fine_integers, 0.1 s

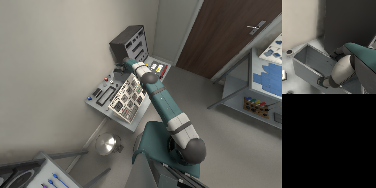R 556 597 131, -27 29 -92, 94 26 -20, 51, tips 16 13 124, 21 80 125, 4 80 125. Base. Head 20 62. Camera 1 195 880, 45 16 -88, 34 -94 0
55596,59719,13062,-16947,-21518,-820,5138,1570,1340,12434,2067,7973,12522,381,7983,12542,0,0,0,3474,10776

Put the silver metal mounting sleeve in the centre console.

55602,59740,15835,-16968,-21527,-790,3640,1740,4130,11857,2014,5979,12144,389,6639,12244,0,0,0,3471,10775
